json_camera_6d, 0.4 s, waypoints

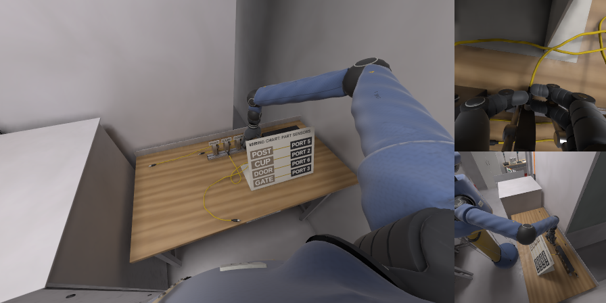R 160 -24 1074, 3 70 71, -92 29 -25, 2, tips 0 -15 160, 15 9 161, -15 11 161. Base. Head -15 48. Camera 850, 0 -66 -75
{"arm": {"position": [0.160, -0.024, 1.074], "rotation": [0.381, 0.650, -0.657, -0.924, 0.293, -0.246], "gripper": 0.002, "thumb": [0.000, -0.015, 0.160], "index": [0.015, 0.009, 0.161], "middle": [-0.015, 0.011, 0.161]}, "base": [0.000, 0.000, 0.000], "head": [-0.262, 0.839]}

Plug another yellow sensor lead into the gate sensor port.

{"arm": {"position": [0.157, -0.030, 1.077], "rotation": [0.381, 0.653, -0.654, -0.924, 0.294, -0.245], "gripper": 0.000, "thumb": [0.000, 0.000, 0.150], "index": [0.015, -0.001, 0.154], "middle": [-0.015, -0.001, 0.154]}, "base": [0.000, 0.000, 0.000], "head": [-0.261, 0.839]}
